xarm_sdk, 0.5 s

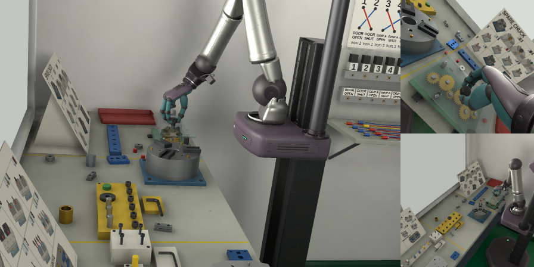R 343 -168 100, 1 1 -100, 97 23 1, 19, tips 15 27 124, 24 61 125, 6 61 125, -10 43 56, -22 42 51. Base. Camera 741 1627 631, -26 -92 -30, -97 23 11
arm.set_servo_cartesian([343.2, -168.2, 100.0, 179.5, -0.4, 103.0])
arm.set_gripper_position(172)
arm.move_thumb(15.5, 26.8, 124.0)
arm.move_index(23.8, 61.0, 125.2)
arm.move_middle(5.9, 61.3, 125.2)
arm.move_ring(-10.0, 42.7, 55.9)
arm.move_little(-21.7, 41.7, 51.0)
base.move(0.0, 0.0, 0.0)

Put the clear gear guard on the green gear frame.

arm.set_servo_cartesian([343.1, -168.6, 97.7, 179.4, -0.1, 104.6])
arm.set_gripper_position(43)
arm.move_thumb(18.1, 48.7, 117.0)
arm.move_index(21.8, 48.9, 120.9)
arm.move_middle(6.0, 51.2, 120.5)
arm.move_ring(-10.0, 42.7, 55.8)
arm.move_little(-21.1, 41.3, 51.3)
base.move(-0.2, 0.0, 0.0)
